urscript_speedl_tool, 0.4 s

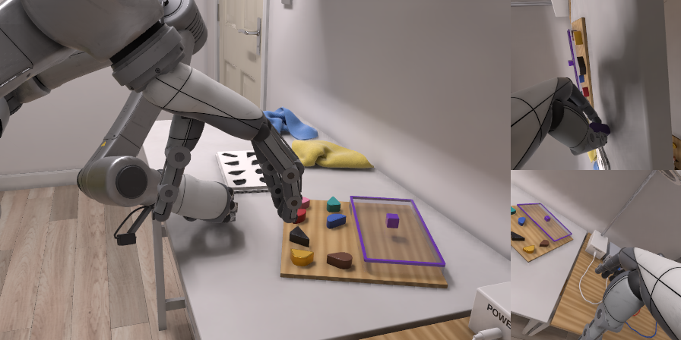R -27 213 445, 0 100 0, 99 0 14, 104, tips 9 -10 133, 25 112 135, 7 113 135, -11 113 131. L -56 414 818, 18 53 83, -98 0 21, 6, tips 16 -33 134, 17 -62 136, 7 -48 72, -11 -45 64. Base. Camera 1235, 1 37 93, 100 -2 0

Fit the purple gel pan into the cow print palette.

speedl(in_tool([0.000, 0.000, 0.000, 0.00, 0.00, 0.00]), a=5) # right
rq_move(0) # right
set_thumb([0.000, 0.000, 0.000]) # right
set_index([0.000, 0.000, 0.000]) # right
set_middle([0.000, 0.000, 0.000]) # right
set_ring([0.000, 0.000, 0.000]) # right
speedl(in_tool([0.015, 0.001, -0.006, 0.00, 0.00, 0.00]), a=5) # left
rq_move(255) # left
set_thumb([0.000, 0.000, 0.000]) # left
set_index([0.000, 0.000, 0.000]) # left
set_middle([0.000, 0.000, 0.000]) # left
set_ring([0.000, 0.000, 0.000]) # left
set_base([0.000, 0.000, 0.000])
